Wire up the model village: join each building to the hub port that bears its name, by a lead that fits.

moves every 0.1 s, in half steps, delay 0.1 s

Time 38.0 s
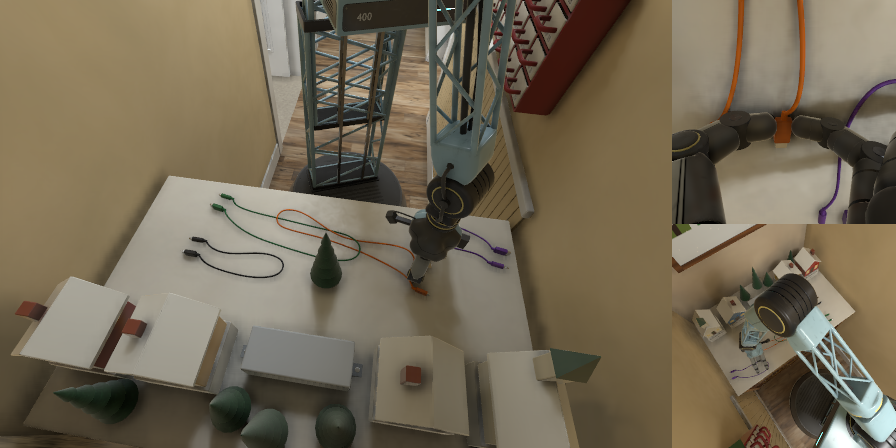C557 R553668330500600500541500591013t500481658i530622660m500517660r470624658e525492365

Rt500512494i500493505m500481490r500491507
Ri500492506m500483491r500491507
Ri500492506m500482490r500492506
R500500497t500513493r500492505
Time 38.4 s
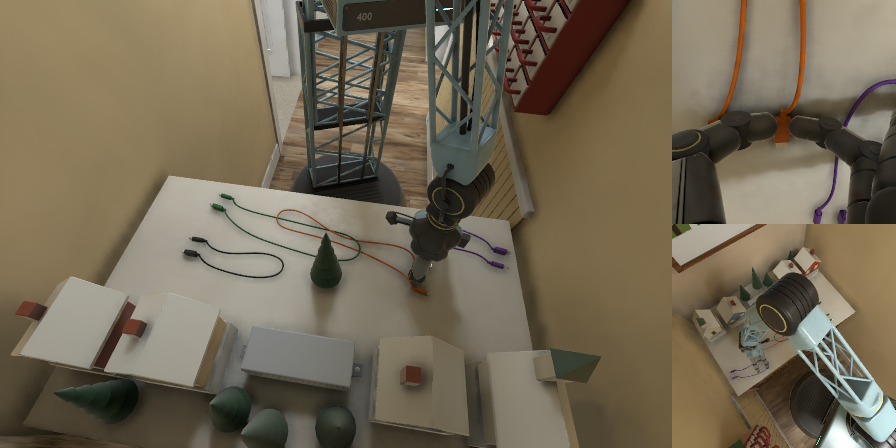C557 R554668330500600501538499592010t500482658i530617664m500515659r470615665e523492364

R500496497i500493505r500492505
R500490497r500493505
R499484496i500495503m500481489r500492505
R499476496r500495503
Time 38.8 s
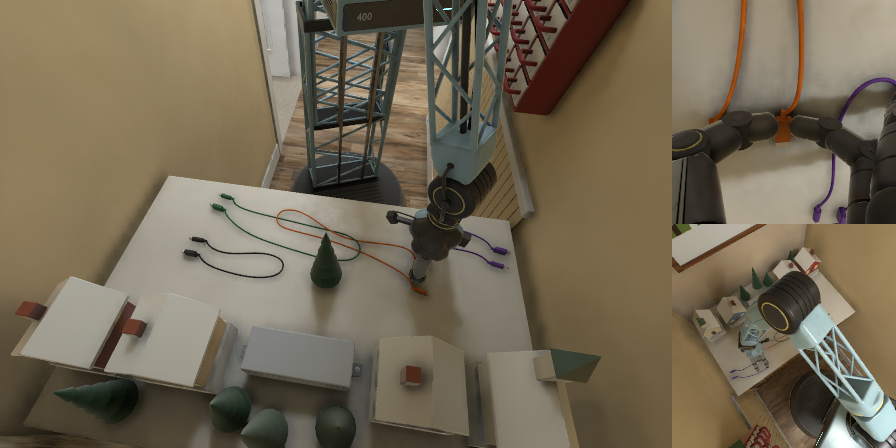C557 R554666330500600501538499592009t500483658i530610669m500515660r470607671e522491365

R499472499r500500499
R500480500r500500499
Rr500498501
R500500500r500494503
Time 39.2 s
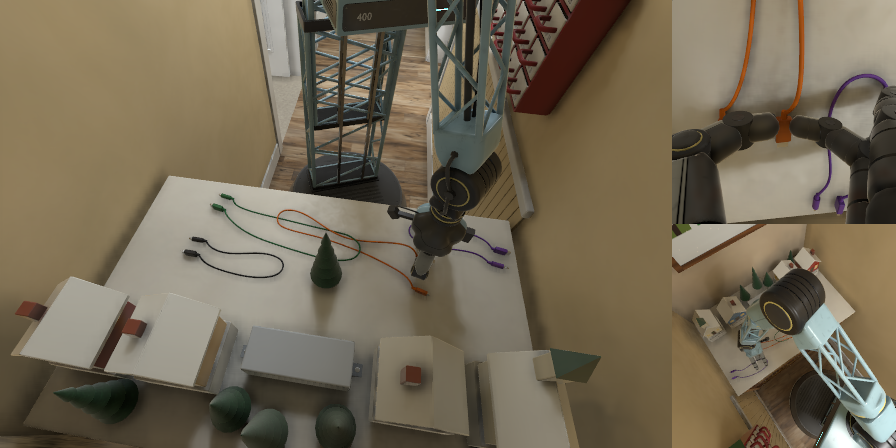C557 R553662329500600500538500592009t500483658i530602674m500515660r470603673e522487367

hold
hold
Rm500480488r500497501
hold
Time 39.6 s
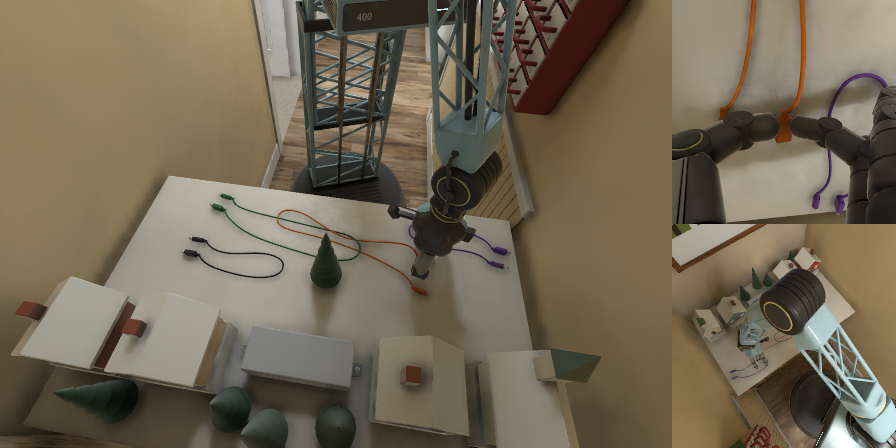C557 R553662329500600500538500592008t500484658i530602674m500515661r470597675e522487367

hold
hold
hold
hold
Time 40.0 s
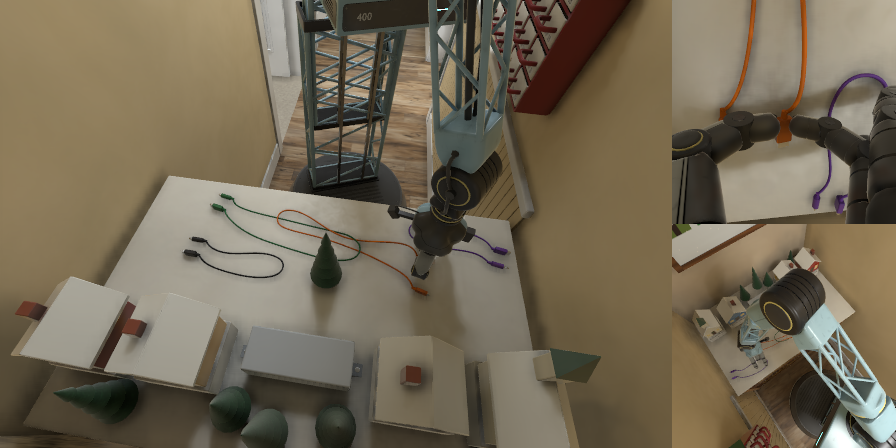C557 R553662329500600500538500592008t500484657i530602674m500515661r470595676e522487367

hold
hold
hold
hold
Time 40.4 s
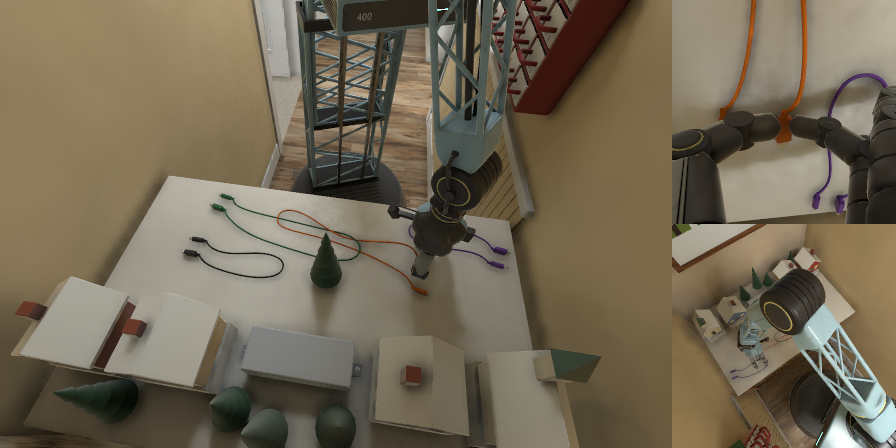C557 R553662329500600500538500592007t500484657i530602674m500515661r470595676e522487367

hold
hold
hold
hold
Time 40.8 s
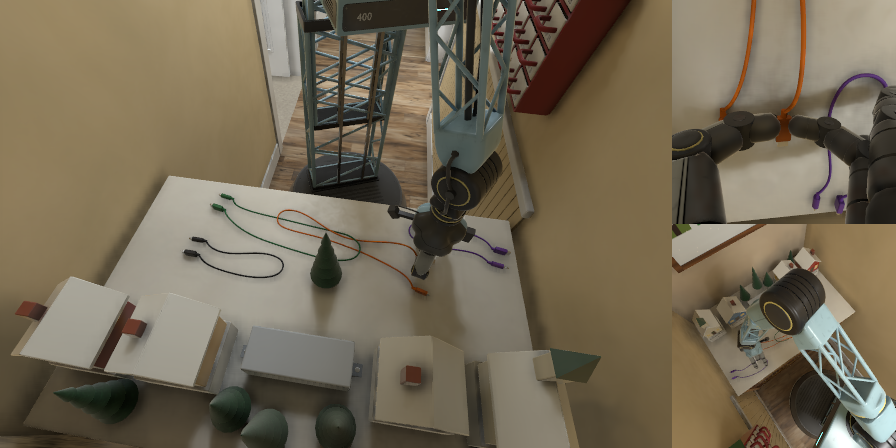C557 R553662329500600500538500592007t500484657i530602674m500514661r470595676e522487367

hold
hold
hold
hold
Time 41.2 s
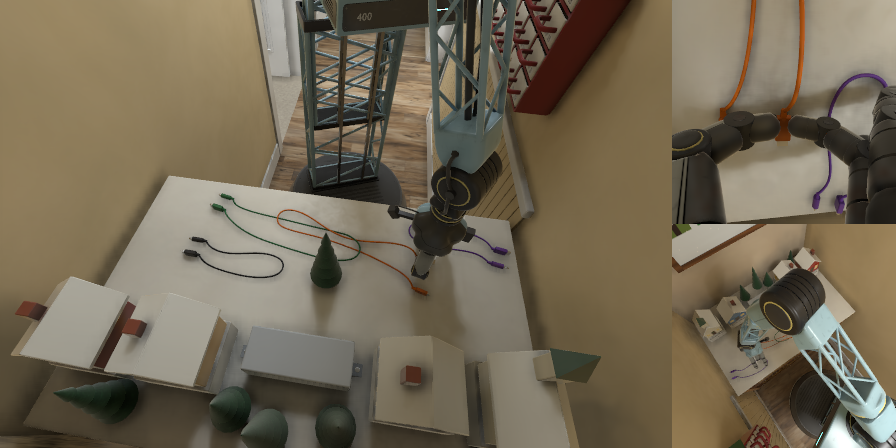C557 R553662329500600500538500592006t500484657i530602674m500514661r470595676e522487367

R497498483501516499500
R493494465504532496500
R488488448506544494500
R487484438507552493500
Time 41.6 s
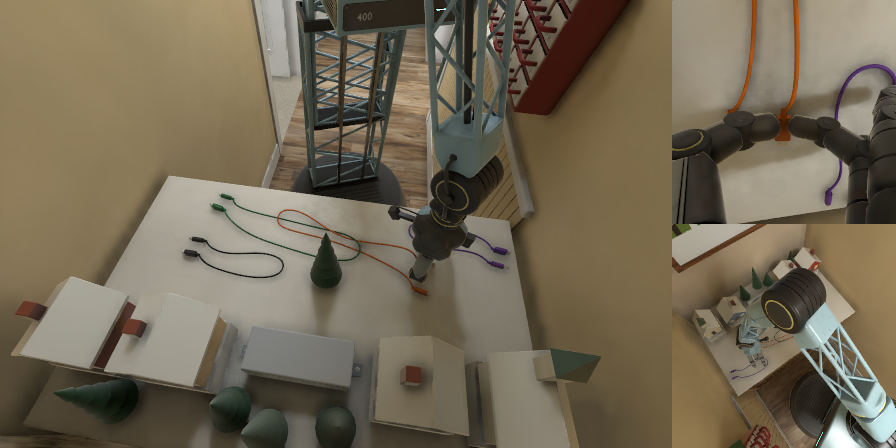C557 R553661326501600501548499588006t500484658i530602674m500514661r470595676e519489367

R485484436507556493500
R482486439507556493500
R472488443509554492500
R460492444511552492500
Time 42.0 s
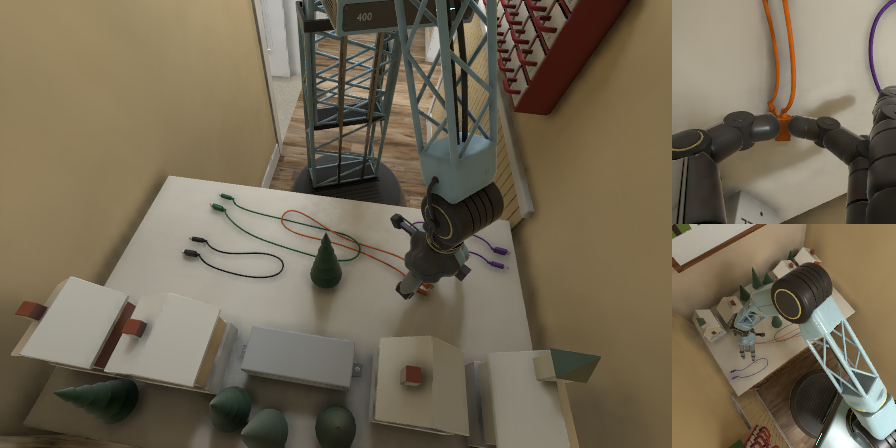C557 R550658313507600505577492563006t500484658i530602674m500514661r470595676e511493365

R444496448516544493500
R435500454517536492500
R427502462518530490500e438548494
R420502467518528490500
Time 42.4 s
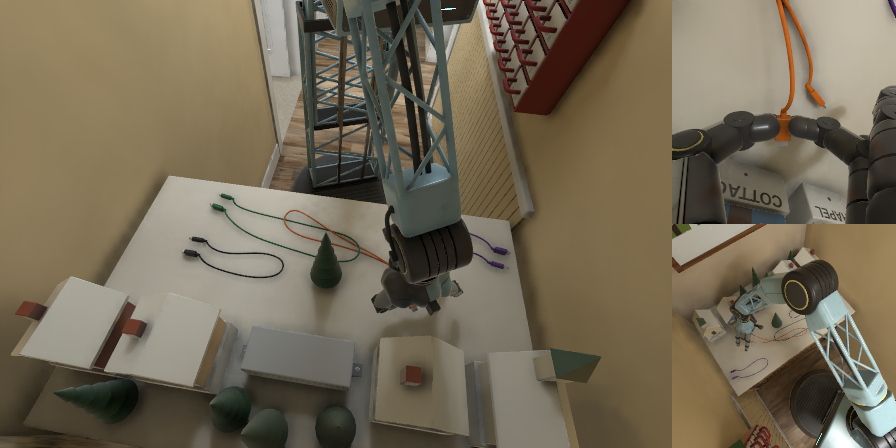C557 R540657303514598512593482533006t500484658i530602674m500514661r470595676e500500363

R415502471517524492500
R414502478517520495500
R415500485516518496500
R418500491513518499500
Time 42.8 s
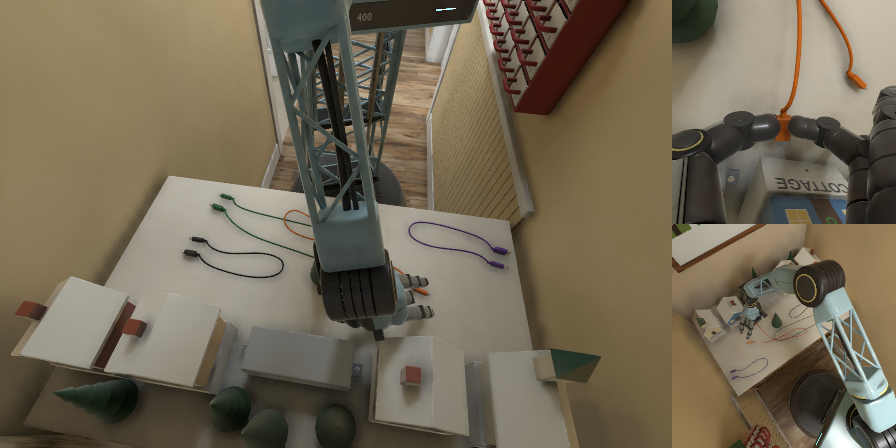C557 R523657297523595521596474513006t500484658i530602674m500514661r470595676e488510363

R419502501507518499500
R418500505503518497500
R416504506494520497500
R419510506486520497500
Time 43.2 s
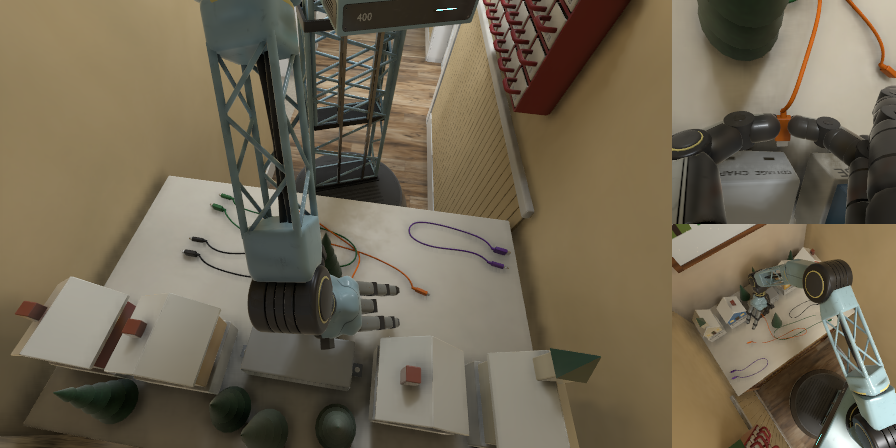C557 R508657296527593524596472501006t500484658i530602674m500514661r470595676e479514365

R424516510476514498500
R428520512472508500500
R442520512473504501500
R460518508479500501500
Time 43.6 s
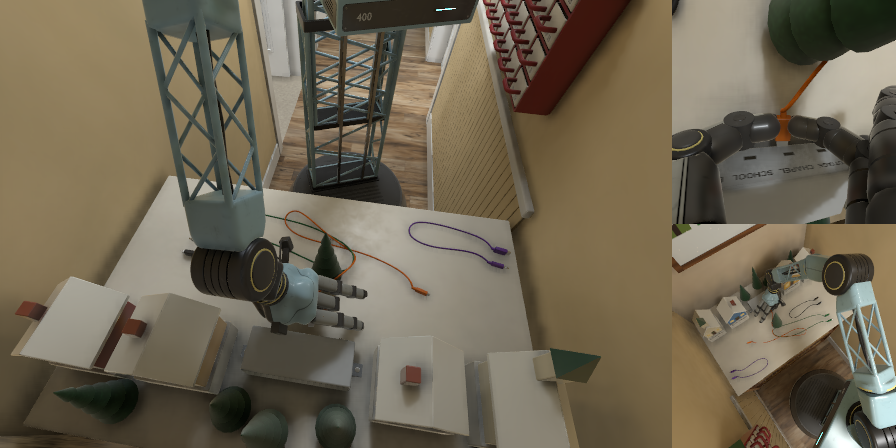C557 R490660297531595507595470493006t500484658i530602674m500514660r470595676e465511373

R480510505487500501500
hold
hold
hold
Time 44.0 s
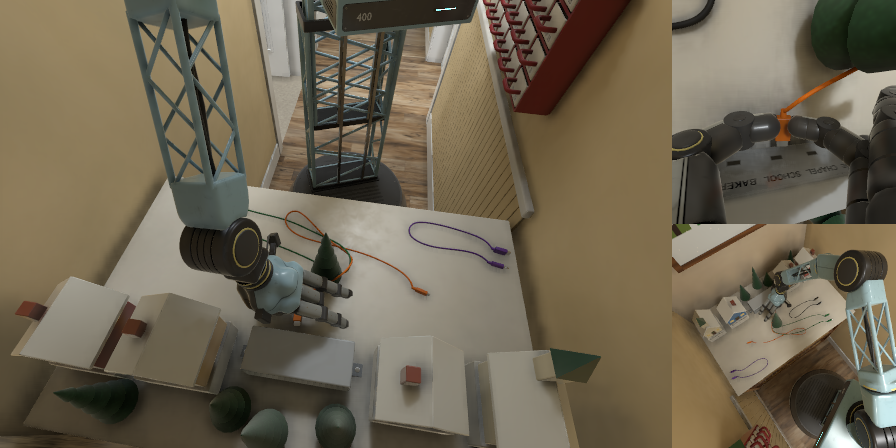C557 R484663298530595498595470496006t500484658i530602674m500514660r470595676e459510377

R500502497500500514500
R499502496503500528500
R506500492502500537500
R503500492501502535500
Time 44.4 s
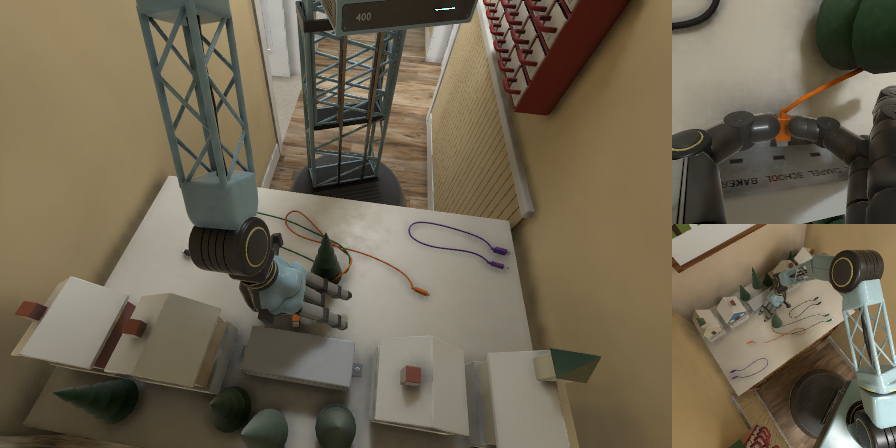C557 R484663298522598498597478495006t500484658i530602674m500514660r470595676e466507374

R499498490501500524500
R497498491
R496500490
R497502491
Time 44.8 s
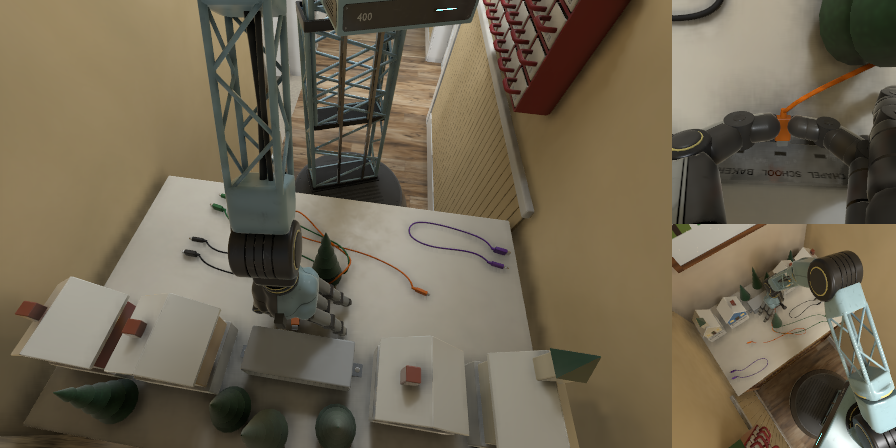C557 R483663296505600499600495495006t500484658i530602674m500514660r470595676e482503368

R500500492
hold
R499500496
hold
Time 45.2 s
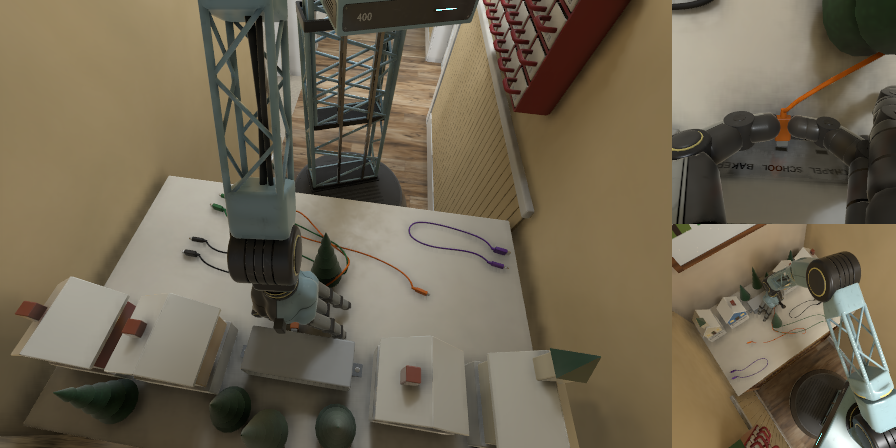C557 R483663295505600499600495495006t500484658i530602674m500514660r470595676e482504368

hold
hold
hold
Rt500510495m500481487r500499500
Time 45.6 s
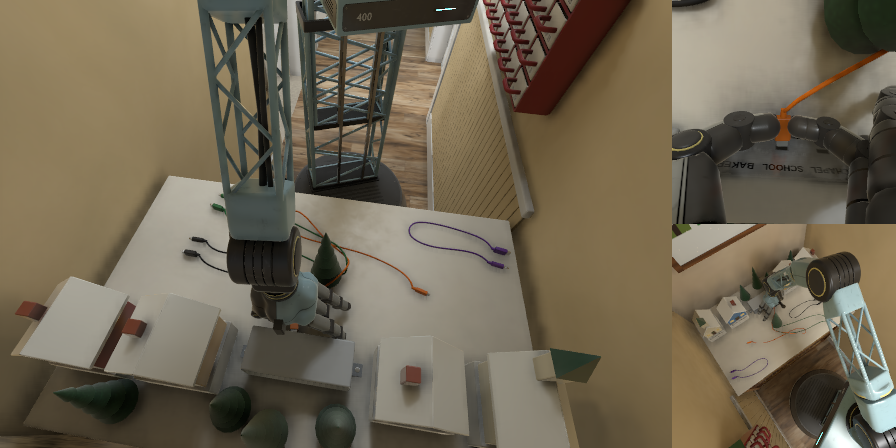C557 R483663294505600499600495495006t500484658i530602674m500514660r470595676e482504367

R499500499500502497500
R499498499499502493500
R497500497
R499500496t500512492m500484490
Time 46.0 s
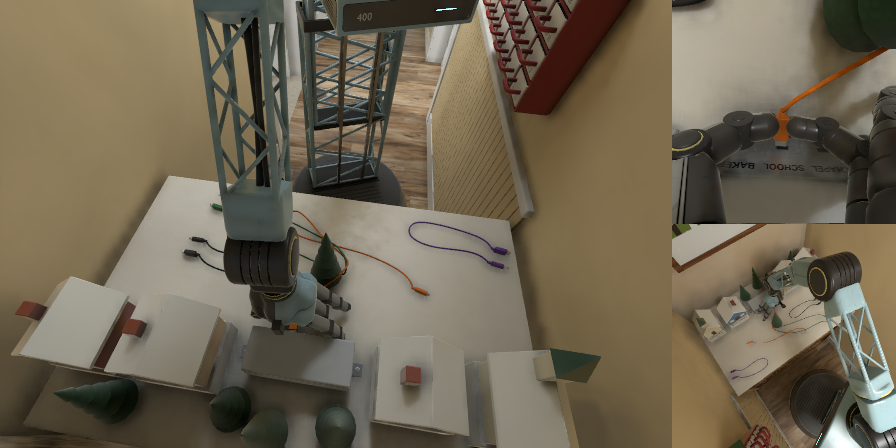C557 R483663294507600499600493494006t500483659i530602674m500512659r470594676e480504368

R501500496t500514490m500490496
R500498494t500514490m500494501r500501500
R499498493t500512492i500507495m500497503r500503499
R497498491t500509494i500509494m500500505r500506498
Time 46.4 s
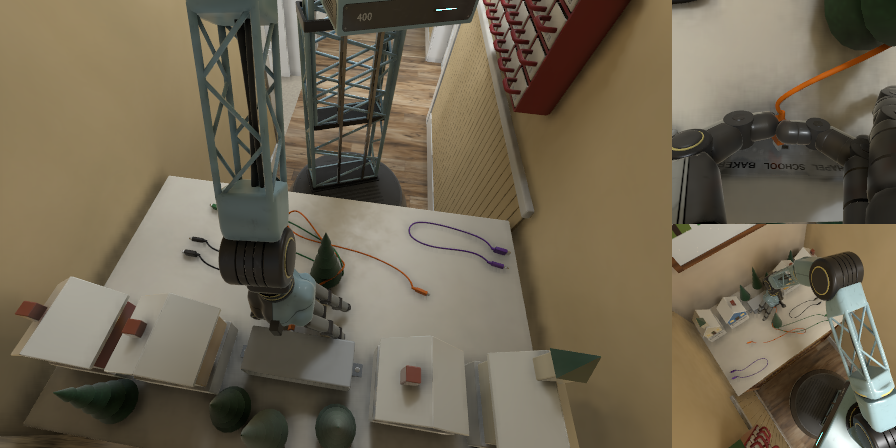C557 R483664294508600499599492494000t500483661i530602674m500503651r470594676e479505368

R499498490t500507495i500511493m500502506r500509496
R499498487t500508494i500512492m500501505r500510495
Rt500508495m500499503r500508495
R500500500500500500500t500507496i500505496m500497500r500507496
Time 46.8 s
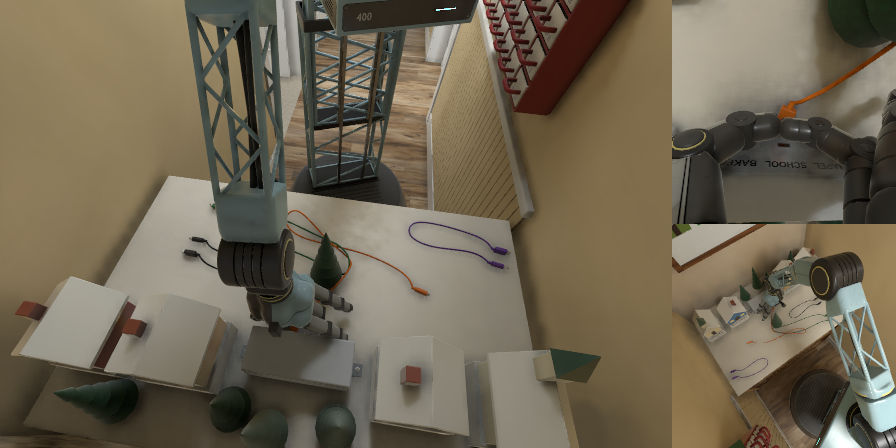C557 R482664293508600499600492495000t500485659i530608670m500505656r470601674e479506368

R500500500500500500500m500496499r500506496
Rt500508495m500495498r500503498
Ri500502498m500494498
Rt500508495i500503498m500493498r500499500
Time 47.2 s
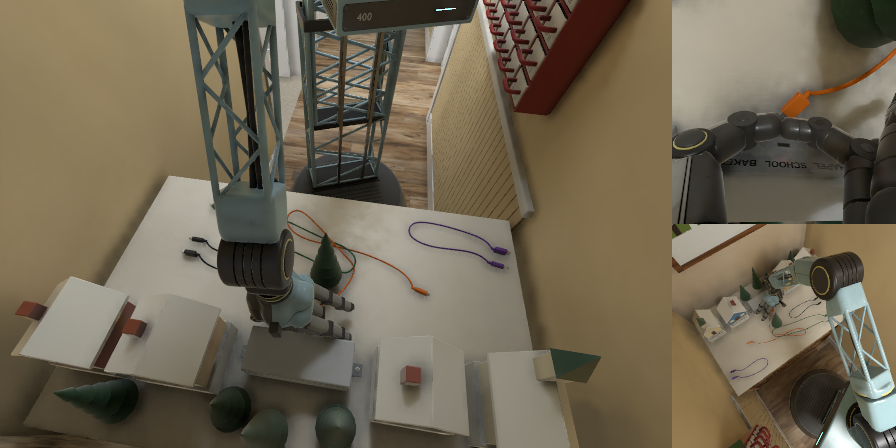C557 R482664293508600498600492496000t500487659i530611668m500505656r470607670e479506368

Rt500509494i500503498r500498501
Ri500504497m500492497r500498501
R504498501501502504500t500507495m500494498r500501499
R514498506503502509500t500504497i500505496m500499501r500506496
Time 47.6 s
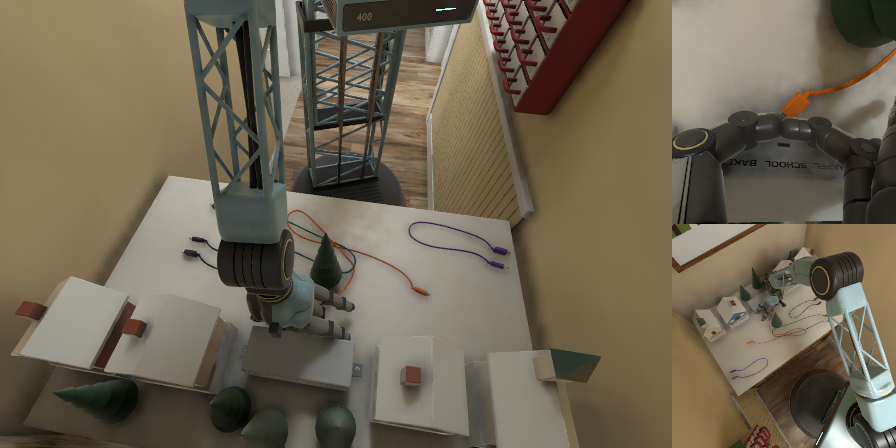C557 R482664293508600498600492496000t500487659i530613667m500505656r470605671e479506368

R518500507504506510500t500499499m500506503r500512492
R517504509503510506500t500494499i500513489m500511504r500517488
R510510507501510501500t500491499m500514503r500514490
R504516504500506500500t500488500m500513501
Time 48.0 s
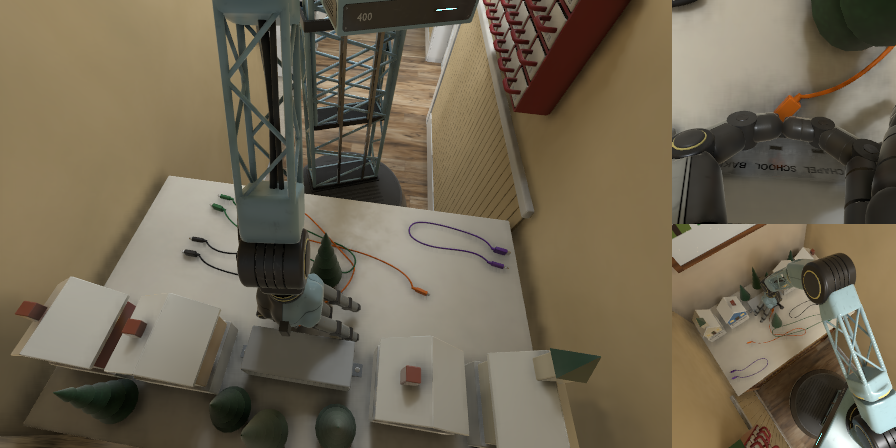C557 R485664294503600500600497492001t500486658i530616664m500510659r470617663e486504366

R503518500t500490501m500510500
R504516499
R503512500t500497500
R501506501
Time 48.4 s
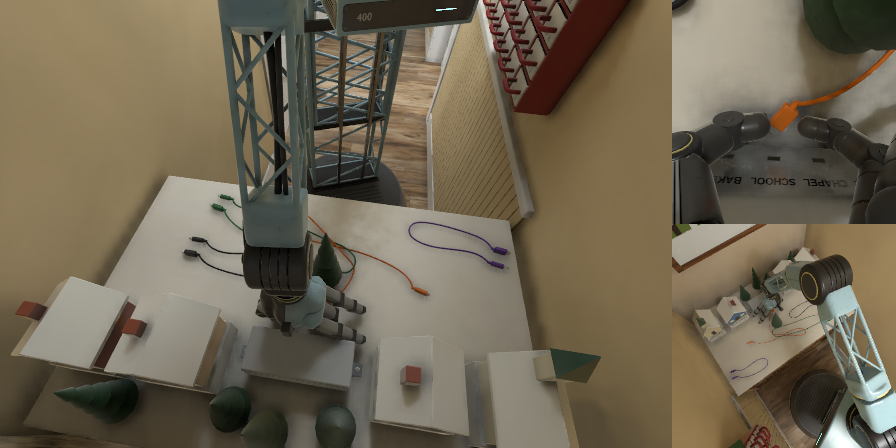C557 R486667294503600500599497489025t500475658i530622659m500523660r470625657e486506365

R499504501
Rt500499500
hold
hold
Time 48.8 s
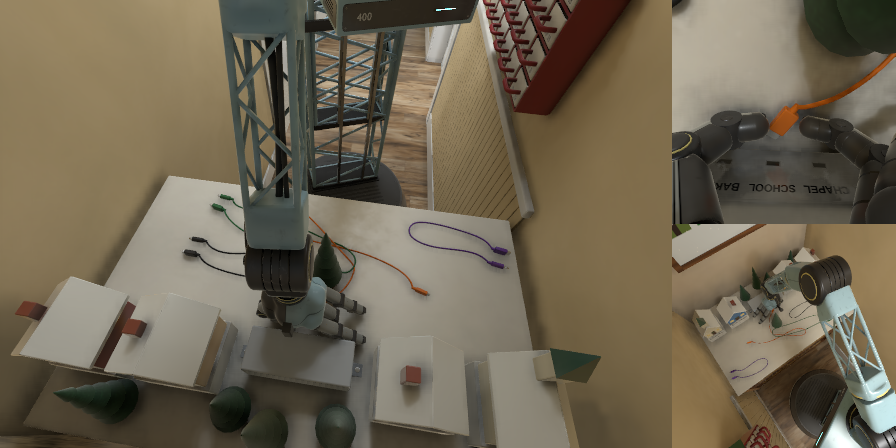C557 R486668295503600500599497489028t500473658i530623659m500525660r470625657e486507365

Rt500501500i500502498
Rm500499500
Rt500503499i500500499m500496499r500498502
R503500500500496500500t500501500i500503497m500499500r500499500
R503502500500492500500t500504500m500496500
R501500501500488500500m500496500r500501499
R500500503500486500500t500504500i500504496m500495500
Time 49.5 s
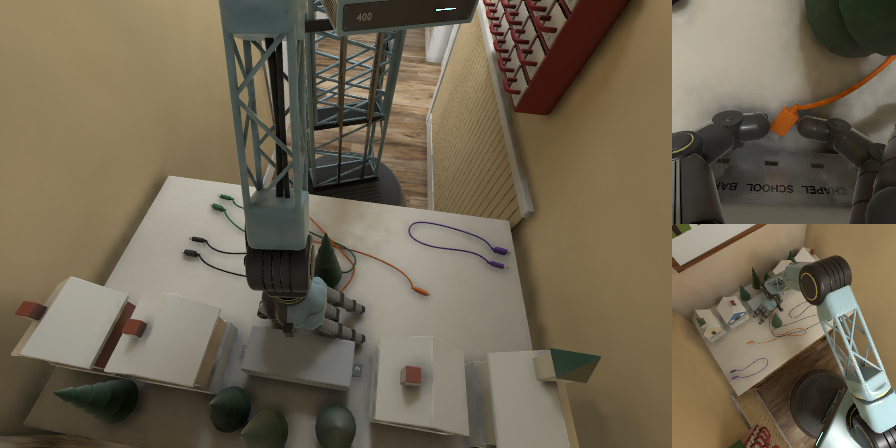C557 R486668295503600500600497492024t500475658i530621661m500522660r470621660e486507365

R500500503500484500500t500503500
R500500503500482500500t500499500m500499500
R499500504500480500500t500500499i500503498m500498499r500501499
R499500504500482500500t500501499i500499501m500496498r500496503
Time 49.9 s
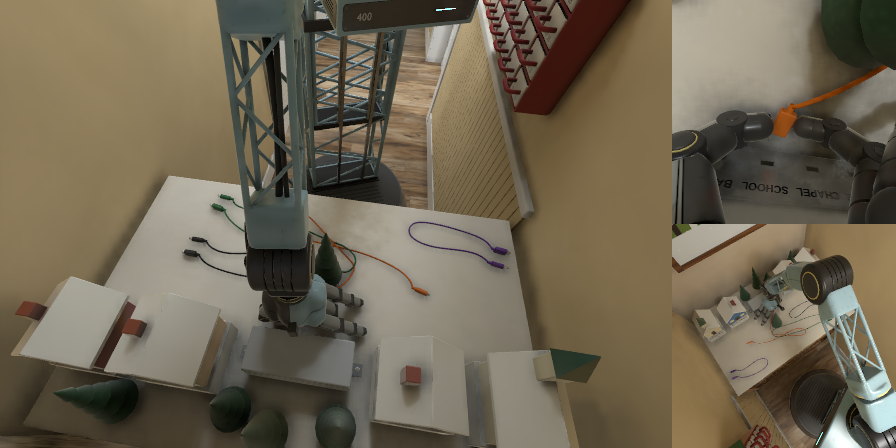C557 R486668295503600500600497504018t500478658i530620661m500519660r470622659e485507365

R500500503500488500500t500503499i500495504m500495498r500493505
Ri500492506r500494505
Rt500503499i500493505r500497502
Rt500503499i500494504r500498501
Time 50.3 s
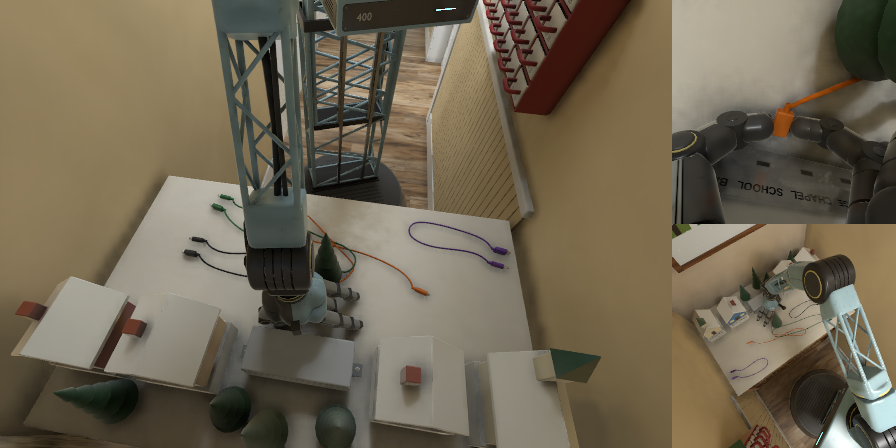C557 R486668296503600500599497513014t500479657i530616664m500516659r470614666e483507366

Ri500493505r500497502
Ri500492505m500497499r500494504
Rt500501500i500497502m500498500r500498502
Rt500499500i500502499m500500499r500501499
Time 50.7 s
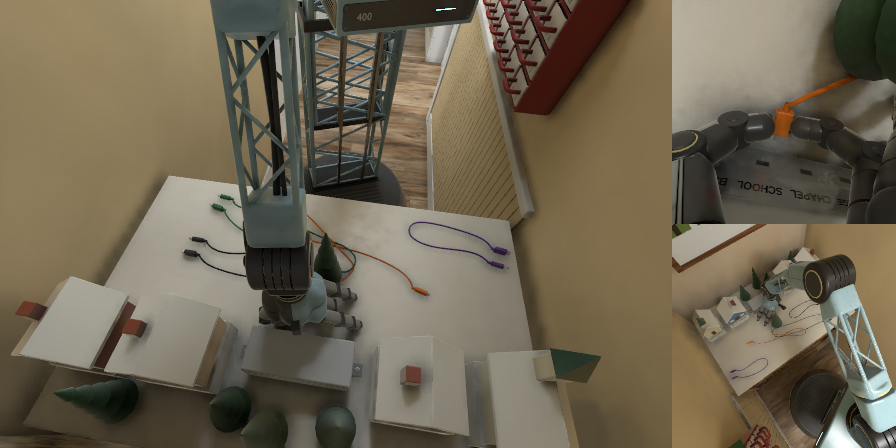C557 R486668296503600501599497513013t500479657i530611668m500516659r470612667e483507366

R497502503497502500500m500501500
R497502506496504499500
R498502510493506496500t500499500
R500502508490506496500
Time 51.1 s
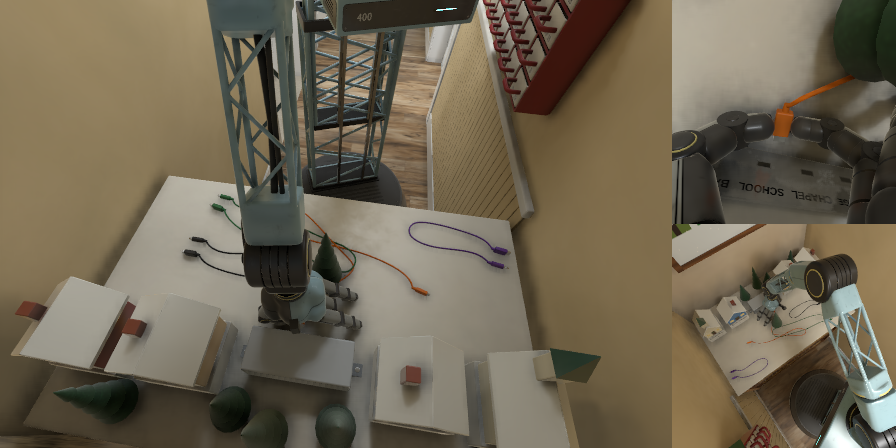C557 R486668296504600499599496511015t500479657i530614666m500517659r470613666e482507367

R499502507493504496500
Ri500496503
R500504503499500499500i500499500
Ri500496503
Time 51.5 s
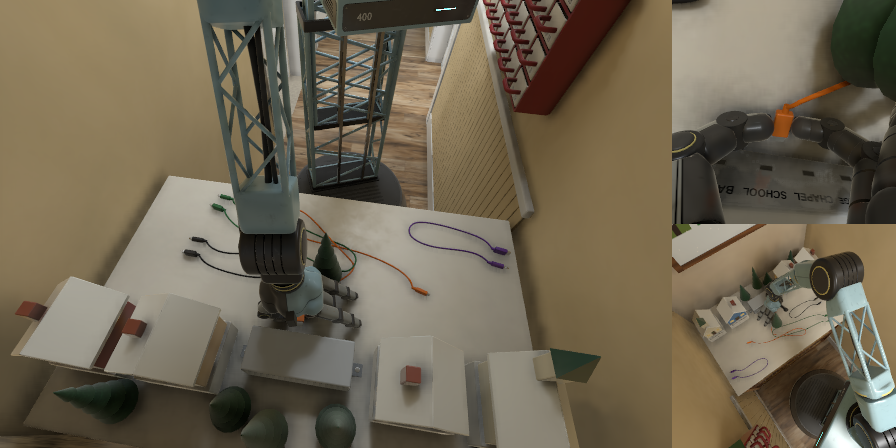C557 R486668297507600494599494508015t500478657i530613667m500517659r470613666e479505368

Ri500495503
Ri500502498
Ri500503497
R499502499t500501500i500512490m500499500r500510492
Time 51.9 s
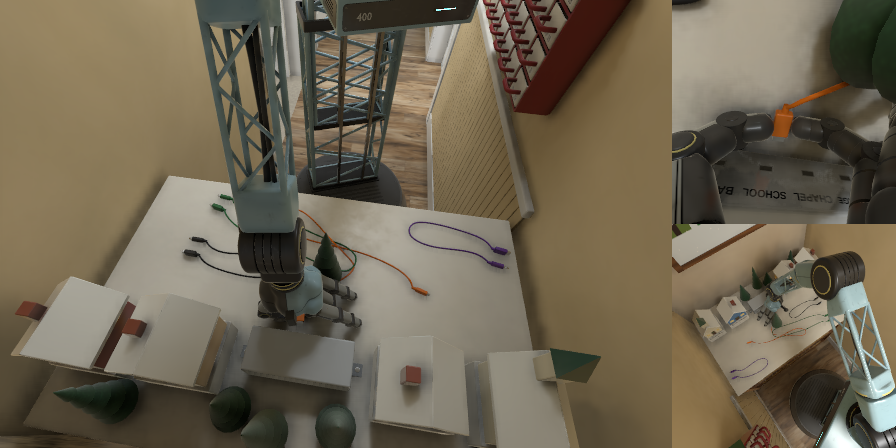C557 R486668297508600494599493508015t500478657i530611668m500517659r470613666e478505369

R497502497500502500500t500503500i500505496m500497499r500504497
R494500494500506500500i500495503r500495503
R493500493500510500500i500492506m500497499r500492506
R490500490500514500500i500492505m500496499r500492505
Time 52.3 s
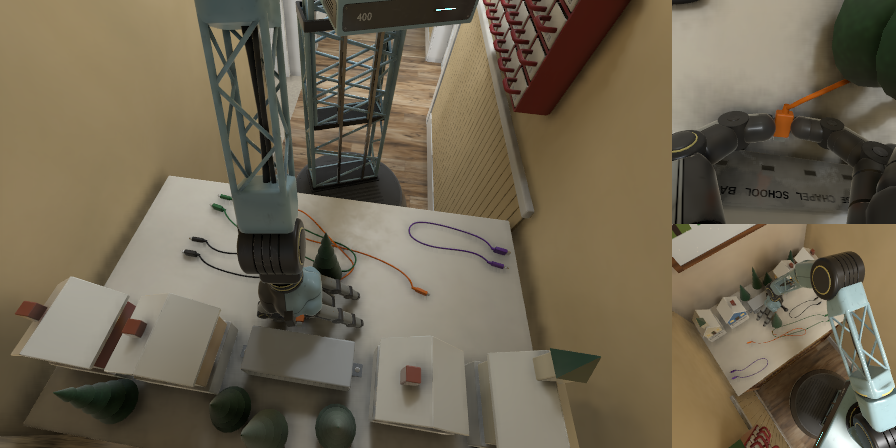C557 R485668297507600494600493507013t500480657i530617663m500516659r470617664e478505369

R486500489500514500500i500492505r500492505
R487500490500512500500i500492505r500492505
R490500493499508501500t500502500m500496499r500492504
R496502496499506501500t500501499i500498501m500498499r500499501
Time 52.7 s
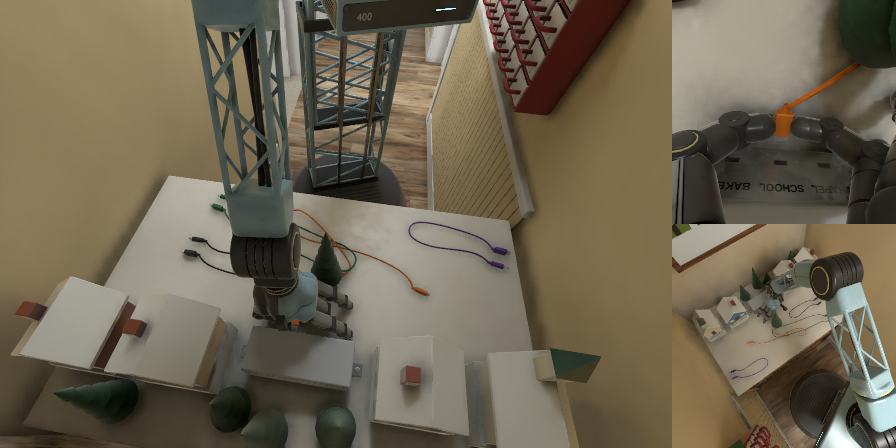C557 R483668295507600493600493498013t500480657i530609668m500516659r470607670e479506368

Rt500500499i500501499m500500499r500504497
Rm500501500r500505497
Rt500499500m500501500
Rt500498500m500501500
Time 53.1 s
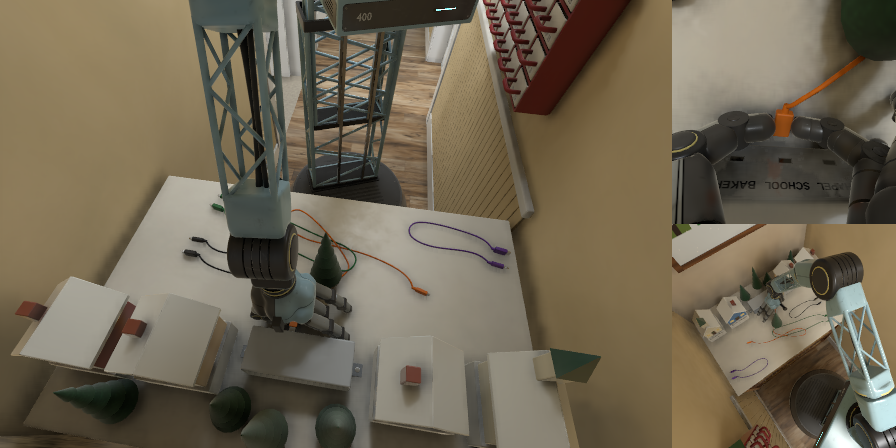C557 R482668294507600493600493495014t500480657i530609668m500517659r470607670e478506368

Rm500502500
Rt500496500m500503500
hold
Rt500496501
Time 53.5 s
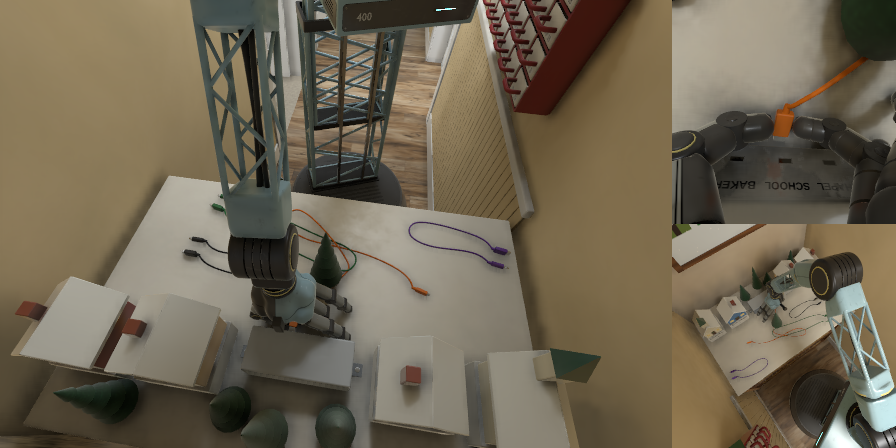C557 R482668294507600493600493495018t500478657i530610668m500519659r470608669e479506368

hold
R500500503501498501500
R500500506501494501500
R501502507500492500500
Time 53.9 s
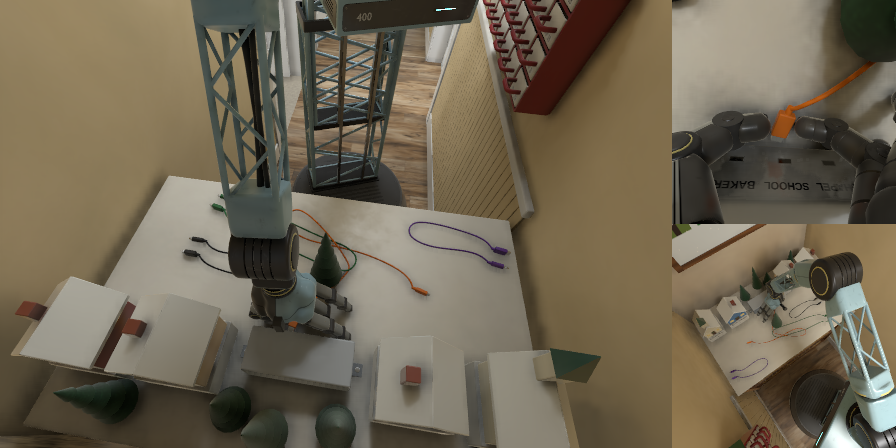C557 R482668295506600493600493496022t500475657i530610668m500520659r470608669e479506368

R503502509500490500500
R503502506500492500500
Rt500500501
hold
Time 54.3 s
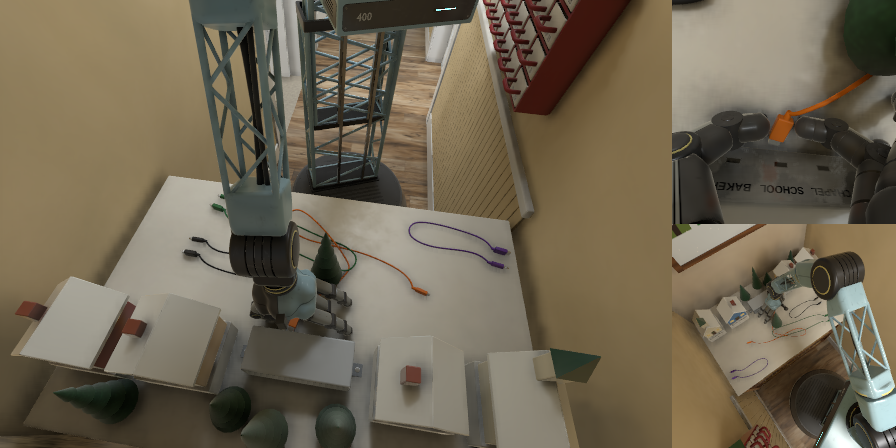C557 R483668296507600494600493502023t500474657i530610668m500520659r470608669e478506368

hold
R503502497500512503500t500501501i500515489m500501501r500517488
R503504494499524504500t500503500i500512492m500498500r500514490
R504504496500520503500t500503499i500502499m500496499r500502498
Rt500503499i500492506r500493505
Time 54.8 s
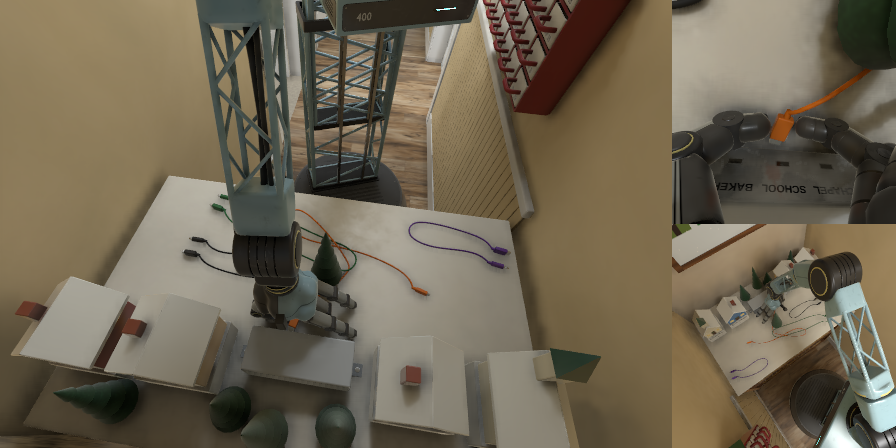C557 R483668295505600493600495494022t500476657i530620661m500521660r470620661e481505367

R499504501t500503500m500496499r500492506
Rt500500501i500508493m500502501r500508494
Rt500500502i500506495m500503502r500511491
Ri500510492m500504502
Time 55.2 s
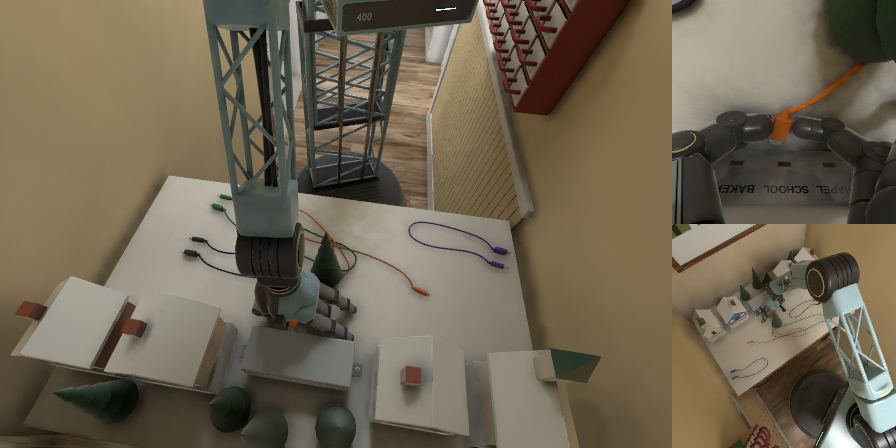C557 R483669295504600493599495490016t500478657i530615665m500517659r470613666e482505367

Rt500499502i500505496m500499501
Rt500499501m500495500
hold
R501504499m500498500
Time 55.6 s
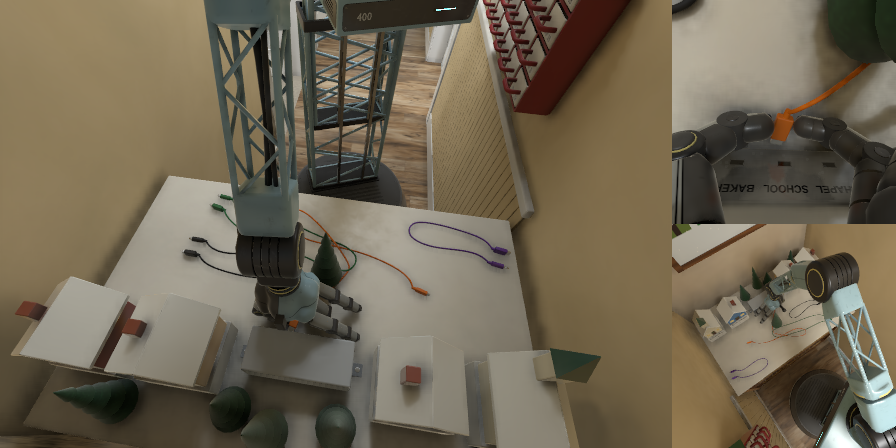C557 R483668295504600493599495490017t500478657i530625657m500518661r470624657e482505367

R501506499t500504499i500497503m500494497r500498502
Rt500509497i500493506m500487493r500495505
Rt500512494i500493506m500482489r500493506
R503500500t500511495i500492506m500484490r500492506
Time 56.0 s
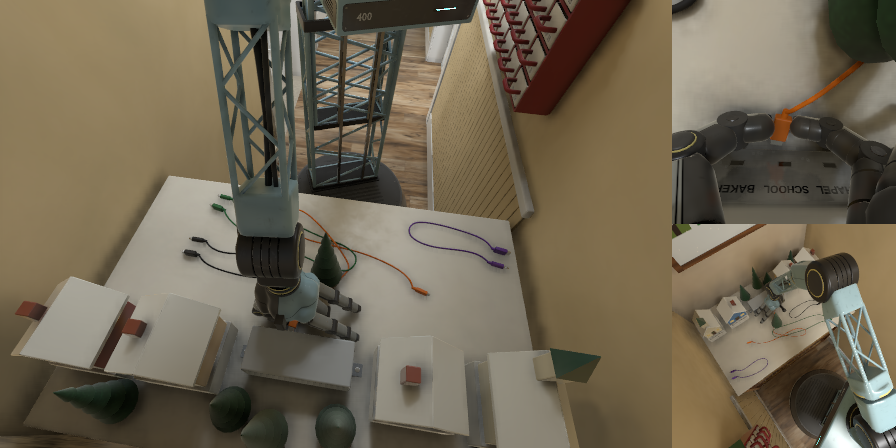C557 R483669295504600493599495490013t500479657i530622659m500515660r470623658e482505367

R503494500t500512495i500492506m500483491r500492506
R503488500i500492506r500492506
R501484499i500492505r500492505
R501480499i500492505r500492505
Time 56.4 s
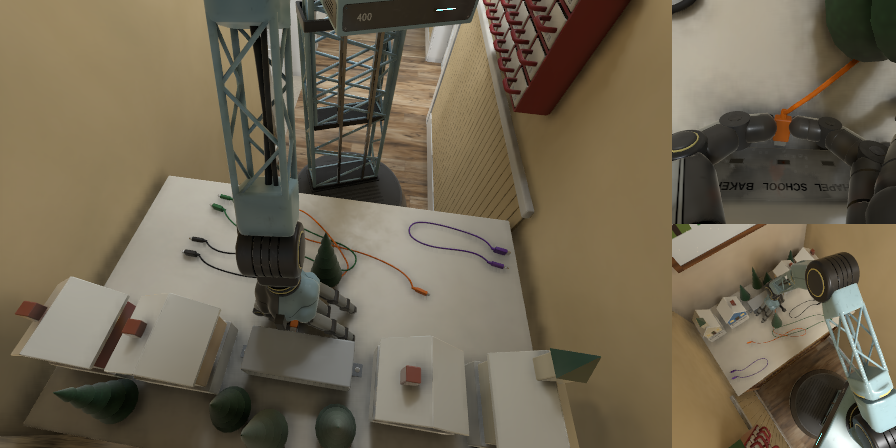C557 R483668295504600493599495490011t500481657i530614666m500515659r470614665e482504367

R501480499i500492505m500482490r500492505
R500486500i500492505r500492505
Ri500493504r500492505
hold
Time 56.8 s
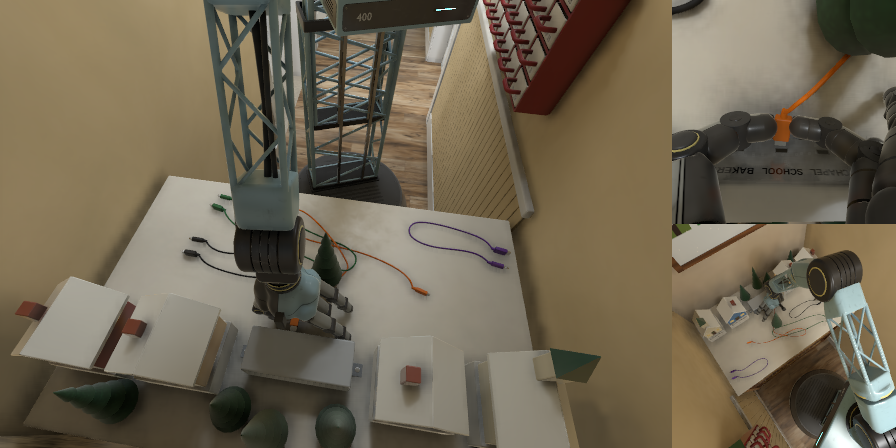C557 R483664295504600493599495490011t500481657i530603673m500515660r470603672e483502368

hold
R500500494501492504500
R499500490501486507500i500499500r500500499
R502502490501484507500
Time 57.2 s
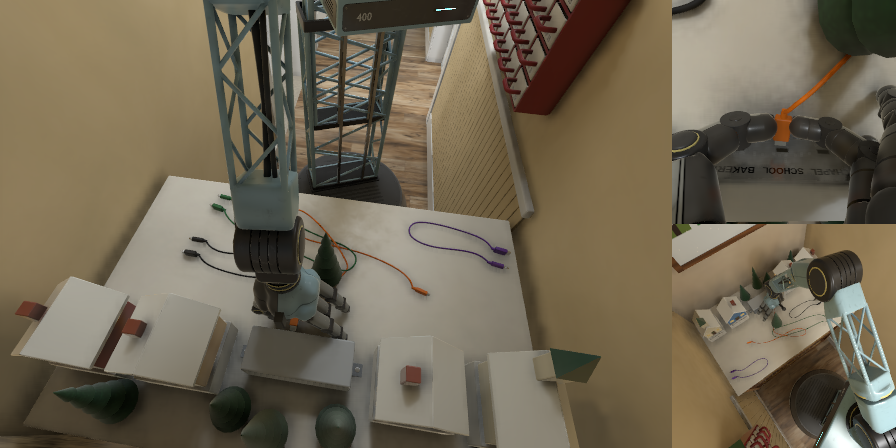C557 R483664295503600494600496492011t500481657i530599675m500515660r470598676e483502368

R500500494503486506500i500498500r500499500
R499498496501492504500i500497501r500497501
hold
R499500499
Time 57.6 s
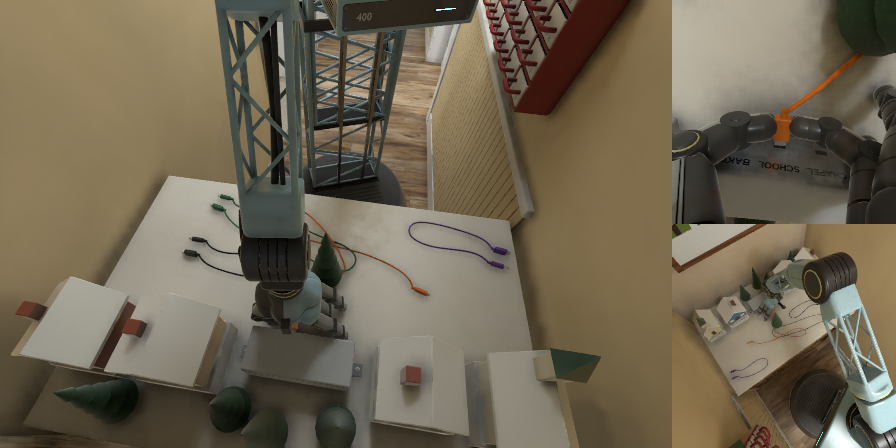C557 R483664293500600495600500501011t500481657i530596676m500515660r470597675e486503367

R499502499
hold
hold
hold
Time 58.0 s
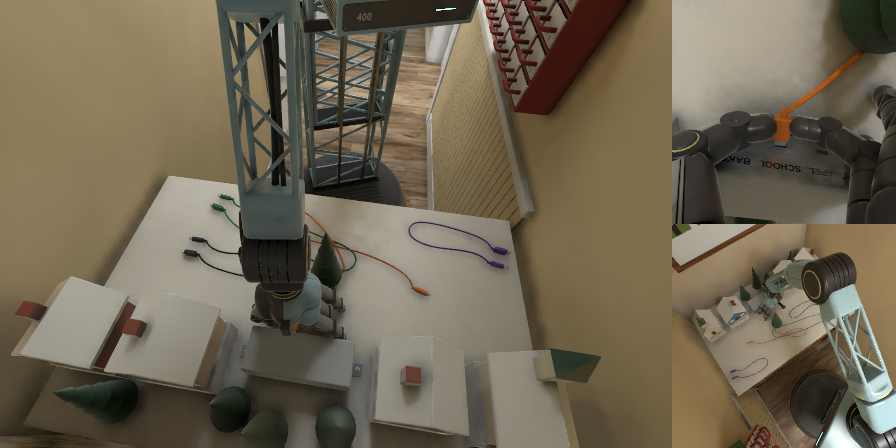C557 R483664293500600495600500501011t500481657i530595676m500515660r470595676e486503366

R501498501
hold
R501498501
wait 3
R500498503
hold
